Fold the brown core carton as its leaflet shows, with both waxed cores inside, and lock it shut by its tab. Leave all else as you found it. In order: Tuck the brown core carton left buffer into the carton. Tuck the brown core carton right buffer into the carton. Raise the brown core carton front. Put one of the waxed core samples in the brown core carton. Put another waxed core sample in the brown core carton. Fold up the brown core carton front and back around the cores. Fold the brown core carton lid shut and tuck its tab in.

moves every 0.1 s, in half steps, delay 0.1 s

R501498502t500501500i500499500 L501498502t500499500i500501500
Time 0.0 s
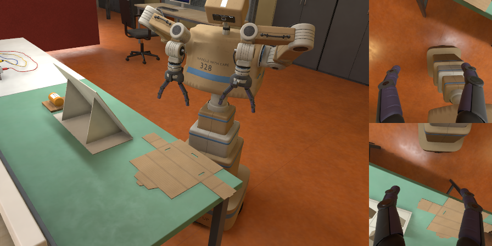C530 R496639548500600495590498456126t500426646i500574647e468561592 L566635524499600500410499543126t500575646i500426647e621559527

R499498503498496501500t500512500i500488500 L502500499500496500500t500488500i500512500
R495500504497490499500 L503502497502490499500e502500499
R489504506495478497500t500510499i500490499e491490511 L508508491504478501500t500489500i500511500e509498501
R484506508495466497500t500507499i500490499e485488518 L512512485505466503500t500493500i500511500e518496502
R479508507493456498500t500506500i500489500e474496517 L517514482508456504500t500494500i500511500e524494502
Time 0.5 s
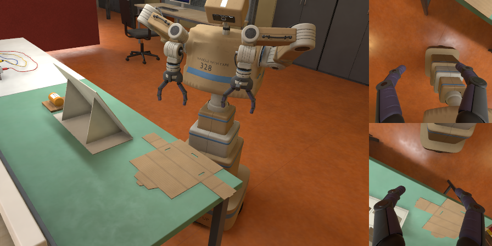C530 R494640549502600492595496468105t500439646i500560647e467560593 L567637522498600503405497531105t500561646i500439647e622559527

R477512508491448497500t500506500i500495500 L520516478508448504500t500495500i500510500e524494502
R477512508490444495500t500506500i500495500 L521518476508444504500t500494500i500504500e527504497
R475512508488442496500t500507500i500496500e459516522 L523522473510442505500t500493500i500503500e530520490
R475510508489444497500t500503501i500487500 L523522473510442505500t500500501i500507500
R473510509491442497500t500501500i500498500 L523522473509442503500t500491500i500523498
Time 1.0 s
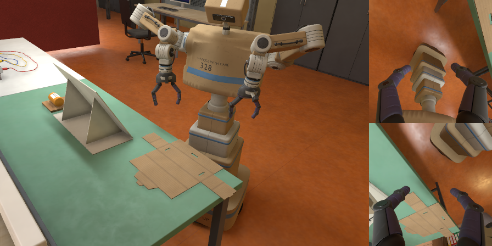C530 R488644549511598486598492519084t500449646i500550647e457561599 L572643514491599509402493480085t500551647i500450647e630560526

R473508509491442497500t500501500 L523520473509444503500t500498499i500500499
R472510511489442497500 L523522473509442503500i500493500
R474512511488442496500 L523522473509442503500
R473514509490442495500 L521522474509442503500
R477510508491446497500 L517520475509448503500
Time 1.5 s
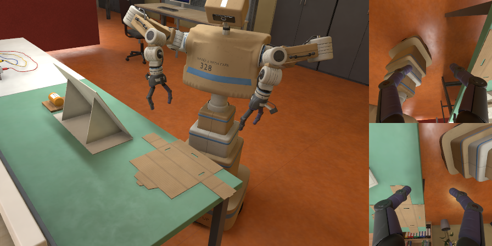C530 R481648550522596486572493569082t500450646i500549647e448564606 L579650505482598512428495431081t500549646i500452647e639569523

R480508509491452499500 L518516479507454502500
R484506508493464498500e494502506 L516510484505464503500
R489502504495478497500 L508506493503476501500
R492500503497488499500 L505502496502488499500
L502500499500496500500
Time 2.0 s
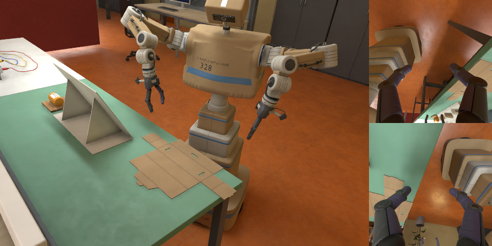C530 R477650550529595489545497589082t500450646i500549647e444566610 L583654500476597510456499410082t500549646i500451647e646575523

hold
hold
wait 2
L499496504
R501496504 L500494506
R502494506
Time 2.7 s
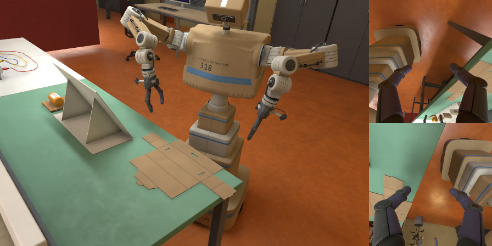C530 R477650550529595489544497590082t500450646i500549647e444566610 L583654500476597510457499410082t500549646i500451647e646575523

hold
hold
hold
B502502498
B507508492
B514515485
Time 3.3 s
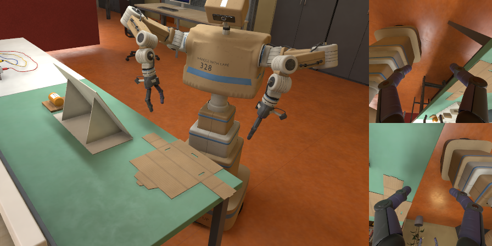C530 R477650551529595489544497590082t500450646i500549647e444566610 L583653499476597510457498410082t500549646i500451647e646575522

B522522477
B528528471
B533533466
B537537461
R501498502 B541540457
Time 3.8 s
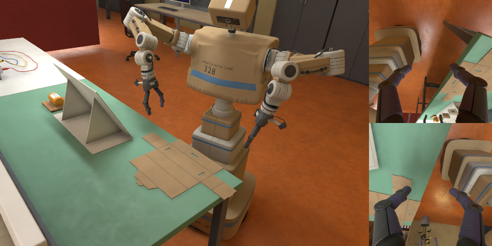C530 R476650540528595486554497584082t500450646i500549647e451566602 L576654478478597512447499415082t500549646i500451647e640575489

B543542455
B543542456
B543542457
B539538460
B536535462
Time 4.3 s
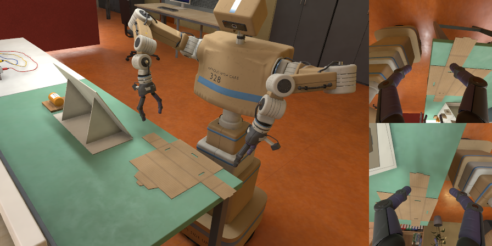C530 R473650526525595482566497575082t500450646i500549647e456566592 L562654449480597516435499424082t500549646i500451647e629575455

B531531467
B525526474
B518518482
B511511489
hold
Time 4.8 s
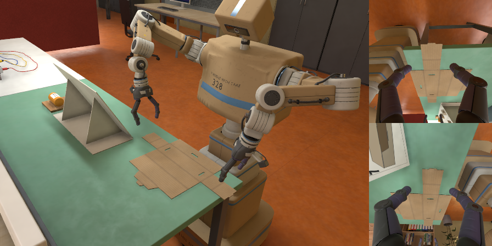C530 R469650516523595479574497567082t500450646i500549647e460566584 L549654429482597518426499432082t500549646i500451647e616575427

hold
hold
hold
R503512501 L501512502
R506526506 L501528504
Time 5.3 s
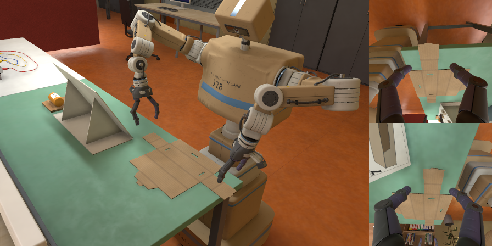C530 R469650516523595479574497567082t500450646i500549647e460566583 L548654429482597518426499433082t500549646i500451647e616576427

R508542506 L502544506
R510554505 L503552509500502500500
R511556507 L503554509
R509550508501502502500 L504548507
R506536506 L504536505
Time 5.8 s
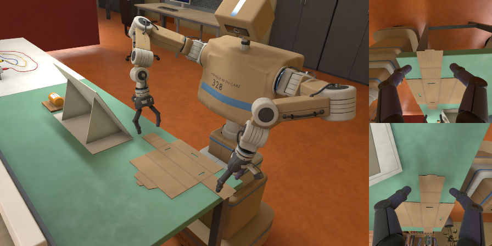C530 R471664517523595479574497567082t500450646i500549647e457574581 L549668431482597519426499433082t500549646i500451647e614583425

R506526504 L503528503
R503516503 L501518502
R501510502 L501510502
hold
R501504502
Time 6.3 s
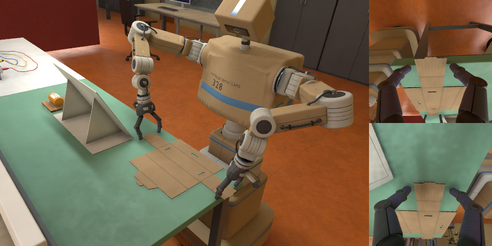C530 R472669518522595479575497566082t500450646i500549646e457577580 L549673431482597519426499433082t500550646i500451646e614586424

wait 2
Rt500511500i500487501 Lt500487500i500513500
hold
Rt500511500
Rt500508500i500488500 Lt500489500i500512500
Rt500511500i500488500 Lt500489500i500512500
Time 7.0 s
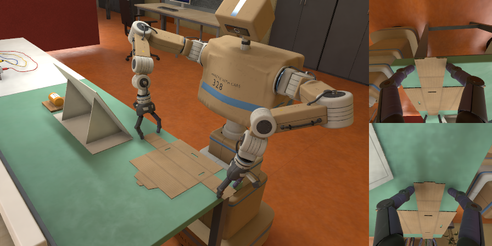C530 R472669518522595479575497566069t500459646i500545647e457577580 L549673431482597518426499433065t500540646i500459646e614586424

Rt500511500i500488500 Lt500489500i500512500
Rt500501500i500488500 Lt500501500i500512500
Rt500496500i500488500 Li500512500
Ri500488500 Li500512500
Ri500488500 Lt500490498i500511498
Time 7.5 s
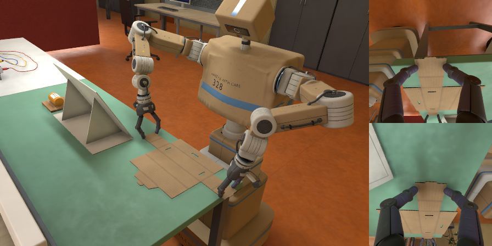C530 R472669518522595479575497566055t500463646i500534647e457577580 L549673431482597518426499433052t500536646i500467646e614586424

Rt500510499i500488498 Lt500479495i500523493
R498506501498500501500t500521496i500476493 Lt500472492i500534487
Rt500529492i500465487
Rt500524492
R501502502503500503500 L501502502497500499500
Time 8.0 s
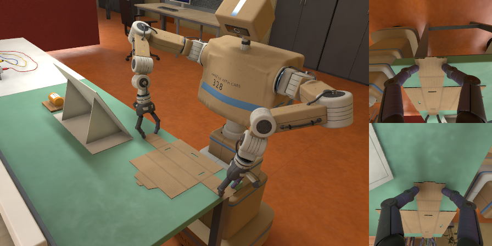C530 R472669518523595479575497566047t500467646i500531646e457577580 L549673431482597519426499433048t500532645i500468646e614586424

R502498499507500508500 L499498504492500494500
R503490497513500513500 L497492505486500490500
R505482496518500517500 L496484508480500484500
R509478495519500519500 L495478510477500482500
R510480492520500521500 L496480512477500482500
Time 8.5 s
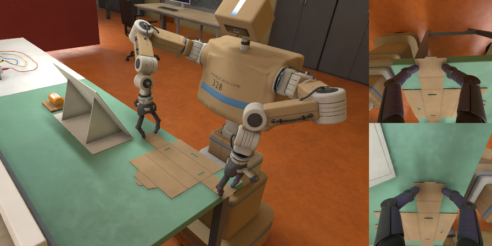C530 R472668517515598489575497566047t500468646i500532647e461574572 L548672431490599509426499433047t500532645i500468646e607582426

R512484492522500520500 L494482513477500480500e430470530
R513486489523500520500 L492486515477502480500e424470538
R513488487522500520500 L491486516479502482500e426472544
R513488487521500518500 L487486519479500482500e421472554
R516486484519500519500 L484486520479500482500e420472563
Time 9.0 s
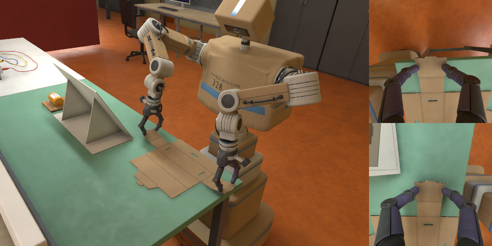C530 R474664515495599510576497565047t500468645i500532647e474569554 L548668433510599488425499434047t500532645i500468646e589574434

R520488483516500518500 L480486523480502484500e427480565
R521488482513498513500 L479484526485502488500e440484560
R521490482509498508500 L478486529491500492500e456488551
R520492483 L483488525e474490534
R516494484 L487492517e490496514
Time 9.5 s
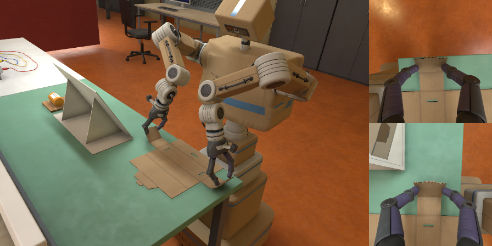C530 R478661510480595526576498565047t500468645i500532647e492570539 L543664437524593471425499434047t500531645i500467646e571568451

R511496490497500499500 L492494509
R507500496 L496496506
hold
L499498504
hold
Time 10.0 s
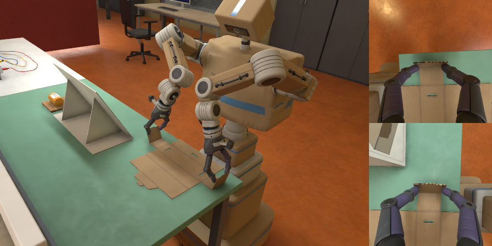C530 R480660509480595526576498565047t500468645i500532647e493570539 L542664438524593471425499434047t500531645i500467646e570568452

Rt500520494i500469489 L499498504503500501500t500480494i500531489
Rt500505499i500487497 Lt500495499i500513497
Rt500488501i500510500 Lt500513501i500491500
Rt500482501i500518500 L499498504501500502500t500519501i500483500
Rt500481500i500521500 L501496502t500520500i500480500
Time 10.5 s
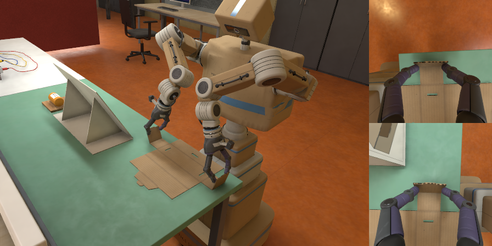C530 R480660508481595525576498565054t500463646i500534646e493570539 L542664439524593472425499434055t500537646i500466646e571568451

Rt500491500i500512500 Lt500510500i500488500
Lt500502500
hold
R501498502
R503496501
R506494498496500495500 L503498497506500504500
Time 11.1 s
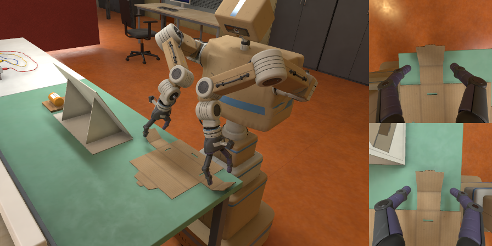C530 R480660508481595525576498565084t500449646i500550647e493570539 L542664439523593472425499434084t500551646i500450647e571567451

R508494493489500491500 L508496491515500512500
R515496487482500485500 L514496485525500523500
R522494478476500479500 L521498480536500532500
R525494473473500475500 L524502477544500536500e634534409
R525498473470500474500 L525504475547500539500e643554418
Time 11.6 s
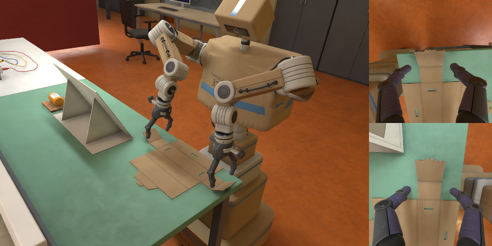C530 R484659503496600508575498566084t500449646i500550647e483568546 L545664435500600498425499434084t500551646i500450647e595569433

R528504470473500477500 L525512475548500541500e635562442
R531508466477500480500 L523520480546500542500
R535514465480500484500 L521524480545500540500
R534516463482500485500 L519524481545500540500
R530514469485500486500 L516522484539500533500
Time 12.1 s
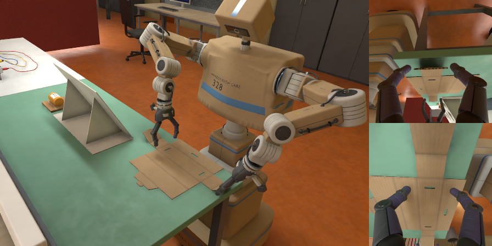C530 R492662494513599489575498566084t500449646i500550647e475573551 L549669430467587536425499433084t500551646i500450647e622584424

R521510480490500491500 L513516489527498523500
R512504492494500494500 L509508495515498514500
R504500499
R501498502
hold
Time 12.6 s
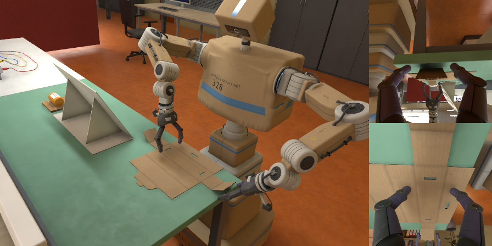C530 R496664490519597483575497566084t500449646i500550647e473577551 L551672428454573550426499433084t500551646i500450647e630593424

L501498502
R501500502 L501498502500500500500t500487500i500512500
R503506501 L501498502t500486500
R503510501 L501498502i500512500
R501514502 Lt500492500i500512500
R499514504 L499498504t500489500i500512500
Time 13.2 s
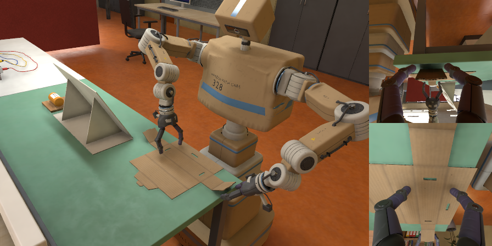C530 R497666489519597483575497566084t500449646i500550647e473578550 L551672428454573550426499433058t500537646i500462647e630593424

R499512504 L497498505t500488500i500512500
R501510504 L497498505t500487500i500512500
R501512502 L497498505t500487500i500512500
R501516502 L498498507t500489500i500513500
R503518503 L496498508i500506500
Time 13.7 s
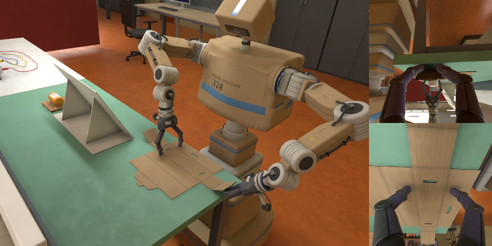C530 R496668489519597483575497566085t500450646i500551646e473580549 L551672429454573550426499433021t500518647i500480647e629593424

R503520503 L492498509i500506500
Ri500498501 L491498510t500494498i500507497
L487496513t500499500i500502500
Rt500499500 L485492518t500501500
R503518503500500500500i500497502 L482482521
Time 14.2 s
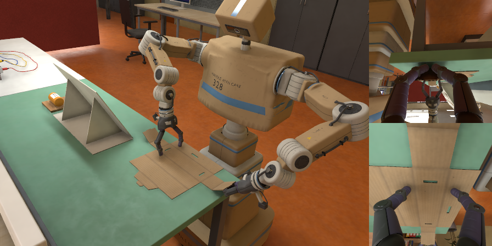C530 R496669489519597482575497566085t500450646i500551645e473580549 L548672431454573550426499433006t500511646i500489646e628594423

L482468521497500499500
L480458523494500496500t500501500
L476454529490500491500
Ri500496503 L468454536487500487500
L462456544485500486500
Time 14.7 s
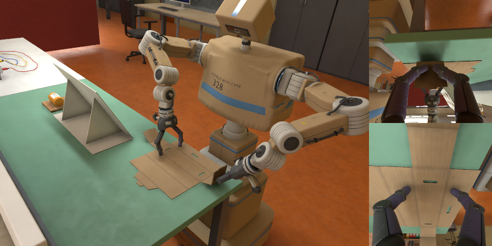C530 R496669489519597483575497566085t500449646i500551646e473580549 L542662438458579544426499432009t500513646i500487647e624588424

Rt500500501 L456460553482500485500e440452510
L452466558482500485500
Ri500496502 L453478560485500486500
R503520503 L455492561489502491500
L456504557494502496500
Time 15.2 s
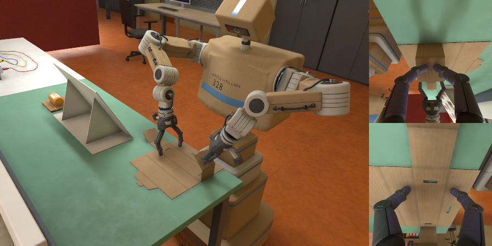C530 R496668489520597483575496566085t500449646i500551647e473580549 L531656451469589533426499433009t500513646i500488647e610578426

L454514551
L458524546501498502500
Ri500495502 L465532541504498505500t500499500
L477532533506500504500
L486522522
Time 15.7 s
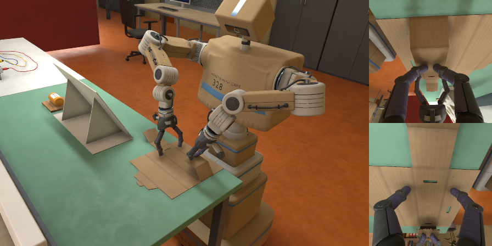C530 R496668489520597483575496566085t500449646i500551647e473580549 L519662463469589533426499433009t500513646i500487647e595581429

Ri500495501 L491512511
hold
hold
Lt500501501
hold
hold
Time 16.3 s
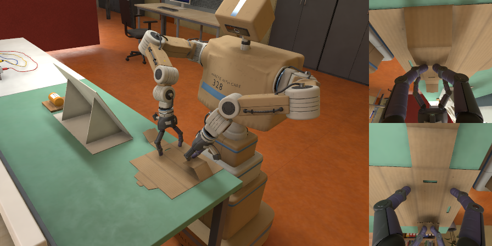C530 R496668489520597483575497566085t500449646i500551646e473580549 L518665465468588534426499433008t500512646i500487647e593584430

Ri500494502 Lt500501500
L499500498
Rt500501501
Lt500501500
hold
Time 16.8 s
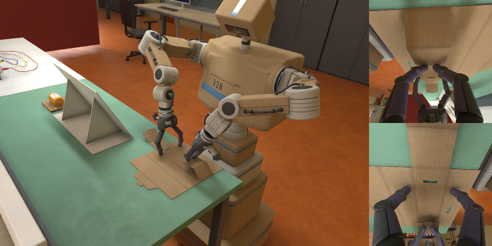C530 R496668489519597483575497566085t500449646i500551646e473580549 L517665465468588534426499433009t500513646i500487647e593584430

hold
Rt500501500 L498504507501500502500t500495500i500506500
L496510512501500504500
Ri500493502 L496514512503500503500t500495500i500506500
L495516510503500503500t500495500i500505500
L496516506t500492496i500512494e494508500
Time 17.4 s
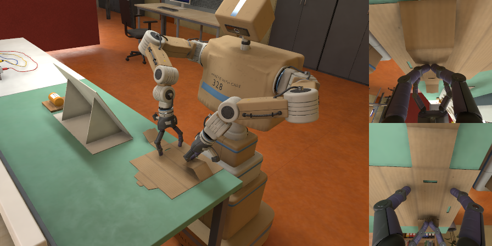C530 R496668489520597483575497566085t500449646i500551646e473580549 L516668467466587536426499433000t500508646i500493647e592587429

L499514503t500486493i500521489
L502512499
L507510496t500486493i500521488
L511504490i500521489
Ri500493502 L516502484t500484492i500525486
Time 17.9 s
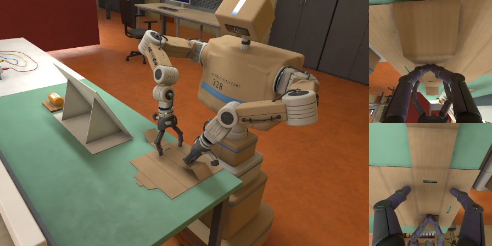C530 R496668489520596483575496566085t500449646i500551647e473580549 L516671467466587536426498433000t500506645i500495646e592588429

L521500480497500497500t500481490i500528483
Ri500492502 L524500477494500494500t500479488i500531480
L525500475493500492500t500476486i500534476
Ri500492501 L529498473490500491500t500474484i500537473
L530500475490500491500
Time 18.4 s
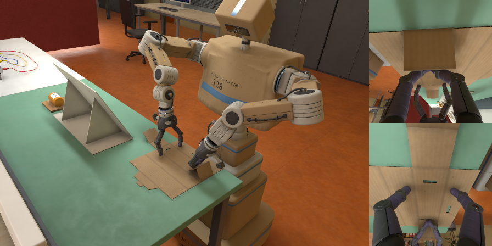C530 R496668489520596483575496566085t500449646i500551647e473580549 L522671461469589532426498433000t500505645i500495646e595587428

L523500480491500492500
Rt500502501 L519500481491500492500
L514502485494500494500
Ri500492502 L511502490496500495500
L508502493
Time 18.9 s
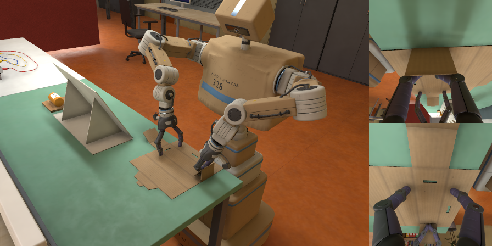C530 R497668489520596483575497566085t500449646i500550646e473580549 L527671455474593526426498433000t500505645i500495646e596584428

L507502496
R503518501
R503508501t500502500 L501496502t500477486i500534476
R503496501 L497492505t500475484i500537473
R503482501t500503500 L491484511497500497500
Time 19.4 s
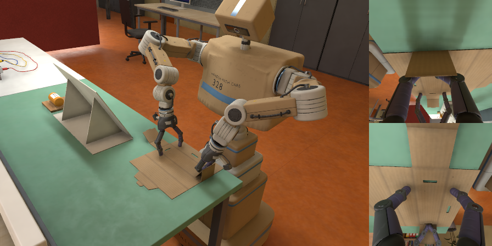C530 R496668489520597483575496566081t500450646i500548648e474580549 L527672455476593526426499433000t500505645i500495646e596583428

R501470502t500501500 L489478518494500496500t500480488i500531480
R501476504t500499500i500503499 L492484515
Rt500498500i500506499 L498492507t500477486i500534476
Lt500475484i500537473
Ri500504499
